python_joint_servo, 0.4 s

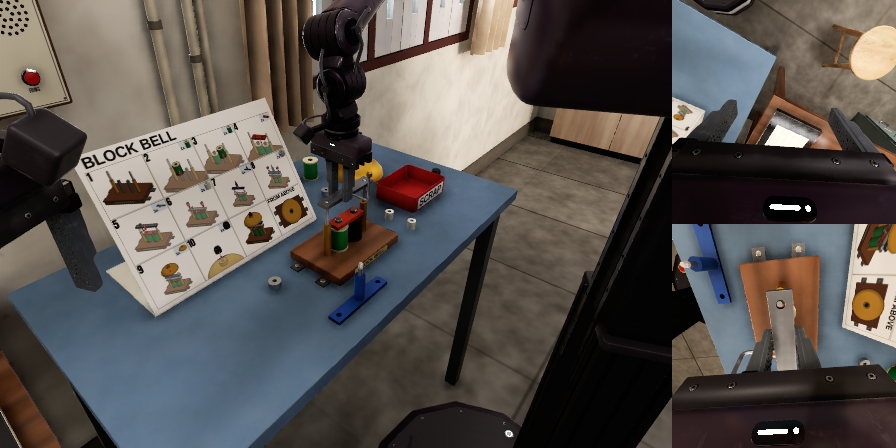R joints 83 34 -115 107 -64 -14 -85, 387 -126 971, 0 0 -100, 91 -41 0, 25. L joints -32 124 12 100 -60 24 120, 450 441 1158, 0 0 -100, 0 100 0, 110. Torso joints 920. Base. Camera 180 572 1382, 25 -79 -56, -96 -29 0
right.servo_j([1.450, 0.598, -2.004, 1.872, -1.113, -0.246, -1.484])
right.gripper.move(0.025)
left.servo_j([-0.552, 2.169, 0.204, 1.746, -1.055, 0.420, 2.088])
left.gripper.move(0.110)
torso.move(0.920)
base.move(0.000, 0.000, 0.000)

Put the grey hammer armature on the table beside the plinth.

right.servo_j([1.490, 0.600, -1.999, 1.900, -1.140, -0.218, -1.456])
right.gripper.move(0.016)
left.servo_j([-0.553, 2.169, 0.204, 1.746, -1.054, 0.419, 2.089])
